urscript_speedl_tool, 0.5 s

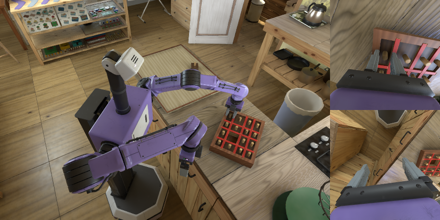R 83 730 374, 0 100 0, 30 0 96, 94. L 413 994 832, 0 100 0, 88 0 -48, 34. Base. Camera 1067, 0 75 66, 100 0 0

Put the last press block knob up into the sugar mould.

speedl(in_tool([0.000, 0.000, 0.000, 0.00, 0.00, 0.00]), a=5) # right
rq_move(0) # right
speedl(in_tool([0.069, -0.074, -0.081, 0.01, -0.03, -0.48]), a=5) # left
rq_move(164) # left
set_base([0.000, 0.000, 0.000])
